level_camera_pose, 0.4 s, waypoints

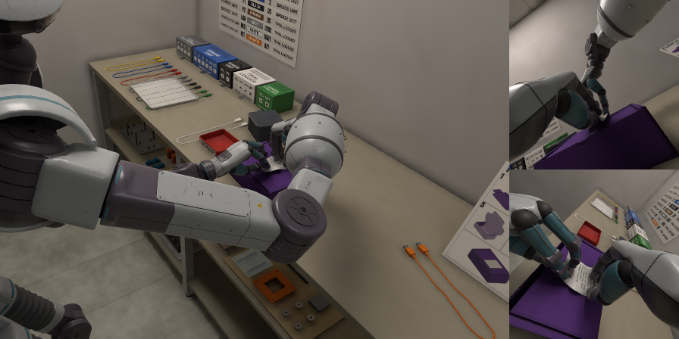R 131 752 1148, 1 100 -1, -51 1 86, 19, tips 22 37 153, 30 77 154, 6 76 154. L 69 740 1096, 74 49 46, -42 87 -26, 0, tips 18 -53 151, 32 -58 153, 5 -66 154. Base. Camera 1697, 3 57 82, 100 -6 0
R533688537501600499449501586019t500500500i500500500m500500500 L517685524574549546458587474000t500500500i500500500m500500500 B500500500

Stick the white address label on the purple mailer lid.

R533689537501600499449502586022t499500500i500503500m500505502 L517685524574549546458587473000t500501500i500499500m501500500
